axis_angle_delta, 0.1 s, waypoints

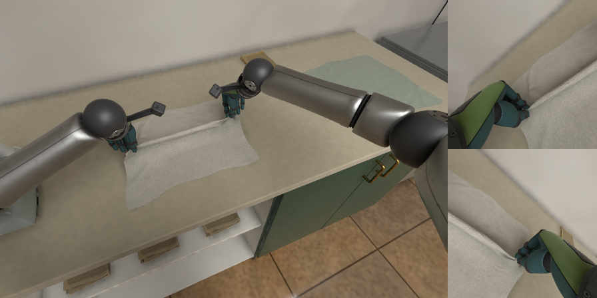R 683 -18 54, -1 0 -100, 90 43 -1, 0, tips 14 46 124, 22 52 126, 2 50 125, -13 47 122, -28 49 109. L 546 258 55, -1 1 -100, -90 -43 1, 0, tips 16 -39 124, 22 -51 126, 3 -46 125, -13 -47 122, -28 -49 109. Camera 127 0 547, 64 0 -77, 1 -100 0

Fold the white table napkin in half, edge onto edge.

right position: 0.0 0.0 0.3; rotation: -0.74 0.42 0.52 0.4; thumb: 0.6 3.6 -2.3; index: -0.5 -2.6 -1.4; middle: 0.4 -1.1 -0.6; ring: 0.0 0.1 0.0; little: 0.0 0.0 0.0
left position: 0.0 0.0 0.3; rotation: 0.39 0.91 0.15 0.1; gripper: 0.1; thumb: 0.5 -4.0 -2.3; index: -0.3 2.5 -1.2; middle: 0.2 1.0 -0.6; ring: 0.0 0.0 0.0; little: 0.0 0.0 0.0
